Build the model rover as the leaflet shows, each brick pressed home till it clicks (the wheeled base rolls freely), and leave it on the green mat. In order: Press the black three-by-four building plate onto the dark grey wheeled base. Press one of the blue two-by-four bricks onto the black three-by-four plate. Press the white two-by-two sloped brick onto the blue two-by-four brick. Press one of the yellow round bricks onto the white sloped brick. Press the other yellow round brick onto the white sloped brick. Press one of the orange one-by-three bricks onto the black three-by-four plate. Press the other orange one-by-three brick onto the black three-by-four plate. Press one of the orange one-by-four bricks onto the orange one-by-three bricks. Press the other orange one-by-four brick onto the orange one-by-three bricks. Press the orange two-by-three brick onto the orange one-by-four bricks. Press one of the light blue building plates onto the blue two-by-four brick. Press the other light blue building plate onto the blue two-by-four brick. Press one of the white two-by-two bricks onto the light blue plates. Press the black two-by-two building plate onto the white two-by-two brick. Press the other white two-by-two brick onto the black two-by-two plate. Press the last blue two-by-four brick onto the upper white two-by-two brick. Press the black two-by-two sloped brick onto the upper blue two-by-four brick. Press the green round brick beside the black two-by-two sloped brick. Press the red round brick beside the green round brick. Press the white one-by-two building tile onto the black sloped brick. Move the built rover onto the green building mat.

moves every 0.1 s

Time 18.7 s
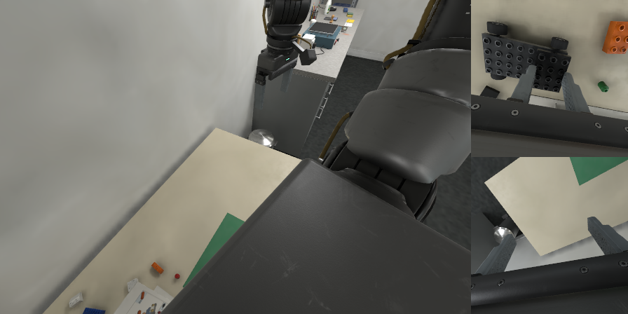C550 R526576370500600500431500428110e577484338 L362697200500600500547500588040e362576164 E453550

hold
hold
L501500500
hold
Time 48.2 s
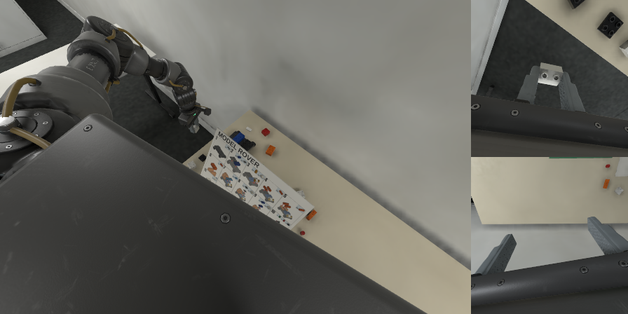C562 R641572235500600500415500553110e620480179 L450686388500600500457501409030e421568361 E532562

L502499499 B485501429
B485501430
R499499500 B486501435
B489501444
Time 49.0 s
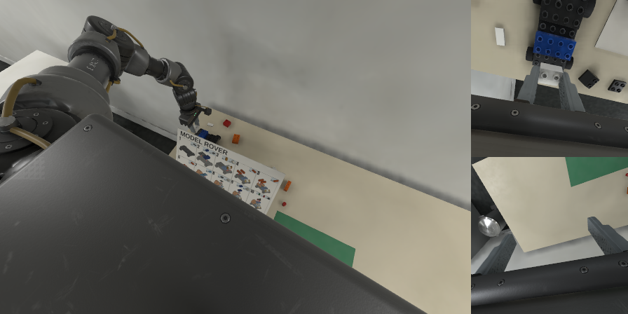C562 R641572235500600500415500553110e620480179 L450686389500600501457501409030e421569362 E532562

hold
hold
hold
hold
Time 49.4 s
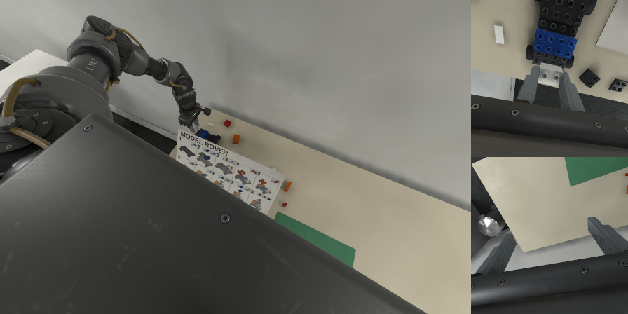C562 R641572235500600500415500553110e620480179 L450686389500600501457501409030e421568361 E532562

L502503499
L503507499
L502513500
L501516500
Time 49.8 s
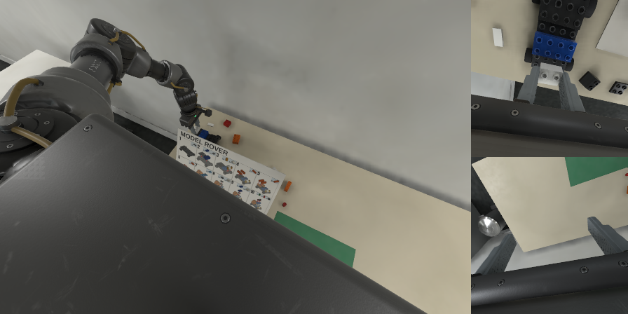C562 R641572235500600500415500553110e620480179 L451688388500600501457501410030e423570361 E532562

L500515500
L500511499
L500506501
hold
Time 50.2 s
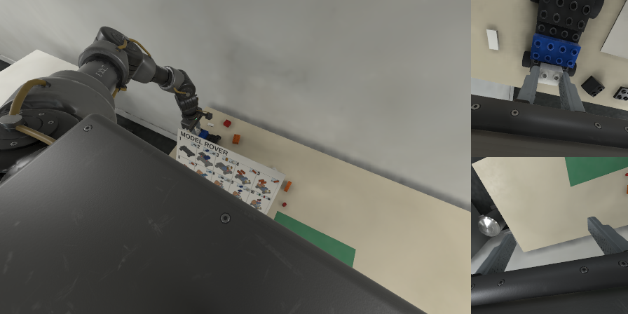C562 R641572236500600500415500553110e620480179 L451693389500600501457501410030e425574361 E532562

hold
hold
L501501499
L502503499
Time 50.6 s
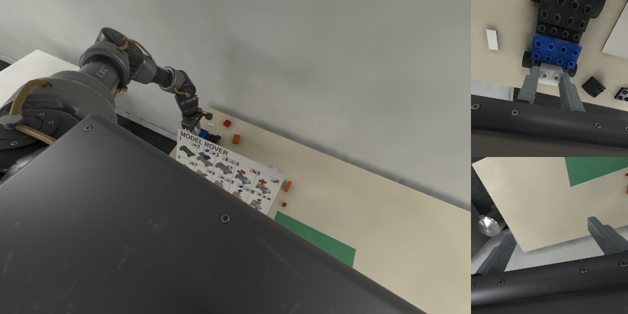C562 R641572236500600500415500553110e620480179 L451694389500600501457501409030e425574361 E532562

L502504499
hold
L501501500
hold
hold
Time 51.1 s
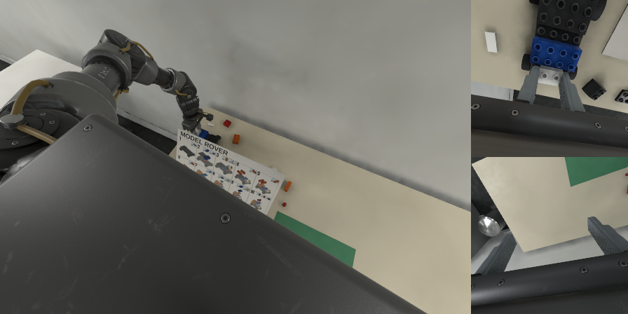C562 R641572236500600500415500553110e620480179 L451695388500600501457501410030e426575361 E532562

hold
L500502500
L500503499
L500503499
L499502498
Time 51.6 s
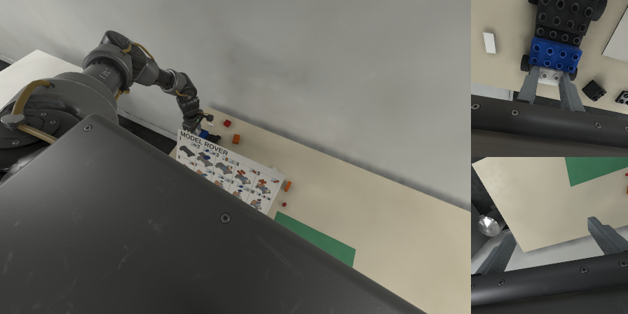C562 R641572235500600500415500553110e620480179 L451695388500600501457501410030e426576360 E532562

hold
L499502498
L499504499
L500506500
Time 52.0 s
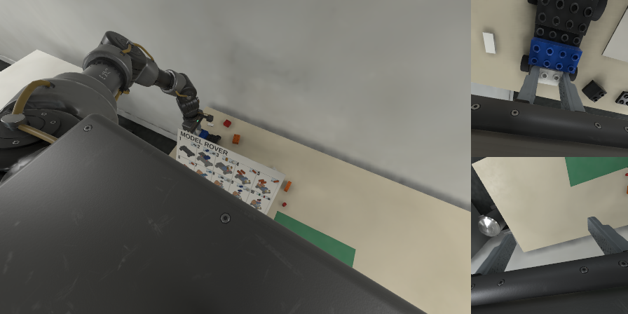C562 R641572236500600500415500553110e620480179 L451696388500600501458501409030e426576361 E532562

L500508500
L499509500
hold
hold
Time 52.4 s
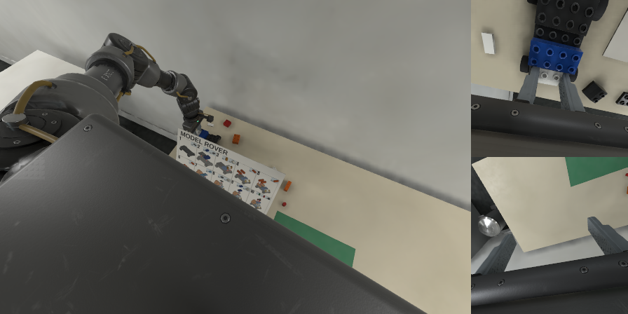C562 R641572236500600500415500553110e620480180 L451696389500600501458501409030e427577361 E532562

hold
hold
hold
hold
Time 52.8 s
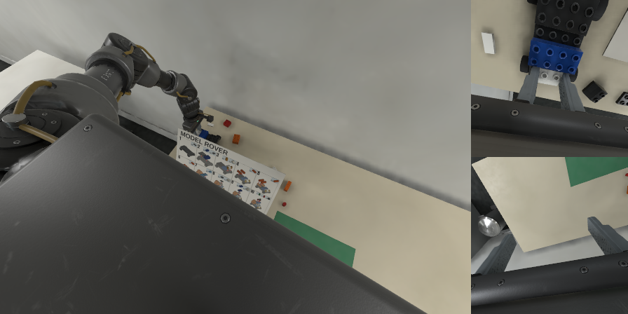C562 R641572236500600500415500553110e620480180 L451696389500600501458501409030e427577361 E532562

L500504500
L500501500
hold
L500500500500500500515
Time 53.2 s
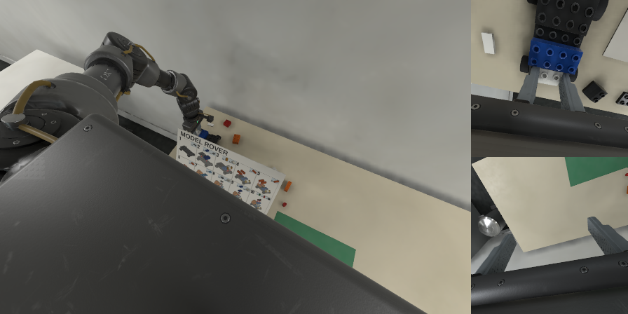C562 R641572235500600500415500553110e620480179 L451696388500600501458501409030e426577360 E532562

L500500500500500500507
hold
hold
L501498500
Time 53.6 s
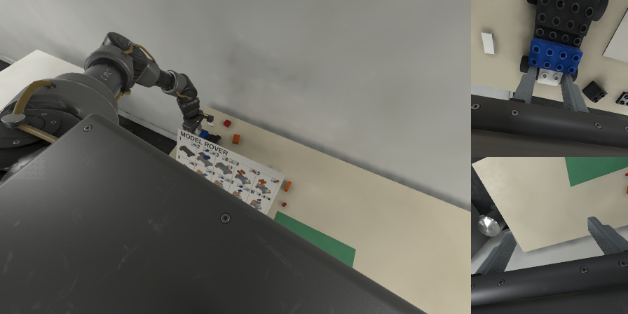C562 R641572236500600500415500553110e620480179 L451696388500600501458501409037e426577360 E532562

L500487500
L497476499500498500500
L481473492500487500500
L464479482500474500492
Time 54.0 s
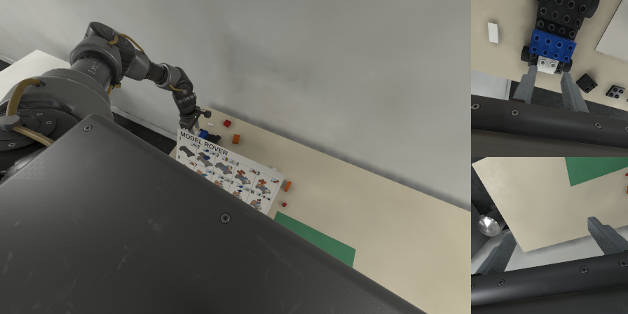C562 R641572235500600500415500553110e619480179 L447688386500600501467501406037e421571360 E532562

L451490473500464500500
L448499467499460500500
L450506462499460500500
L454507459500460500500
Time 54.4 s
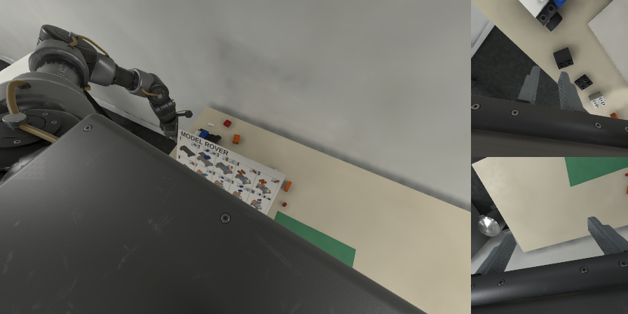C562 R641572235500600500415500553110e620480179 L429688373499600500519500402029e402569353 E532562

L459507455500459500500
L464507451500459500500
L470507445500460500500e471496478
L477507440500460500500
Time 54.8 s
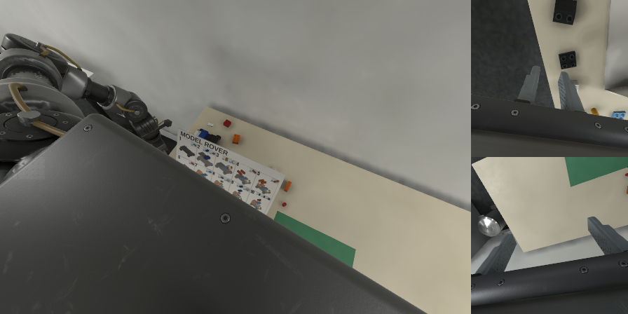C562 R641572236500600500415500553110e620480179 L415691354499600500567501426029e387568343 E532562

L485506437500459500500
L492506437500459500500
L499506437500459499500
L505506440500461499500
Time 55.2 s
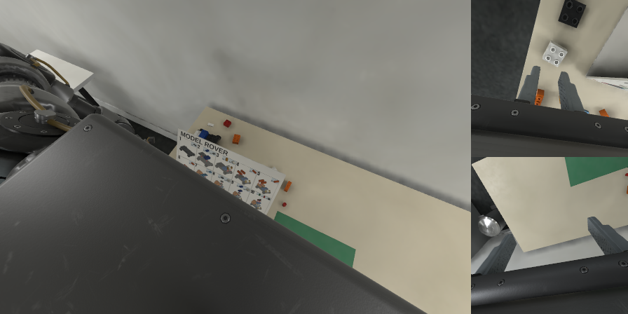C562 R641572236500600500415500553110e620480179 L413693330500600500596500471029e380569337 E532562

L508506445500464500500
L510506453500468500500
L509508464500476500500
L507510475500483500500
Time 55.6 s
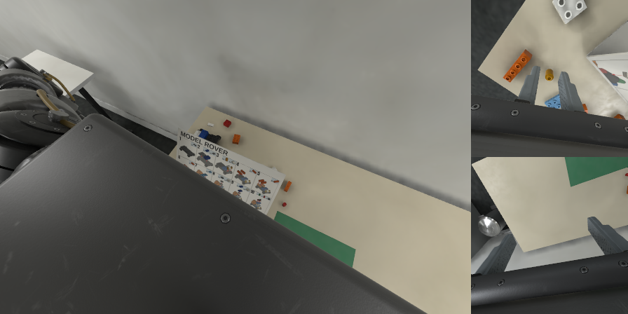C562 R641572236500600500415500553110e620480179 L416696313499600500599501510029e380575334 E532562

L505508486500491500500
hold
hold
hold
L500508501500501499500
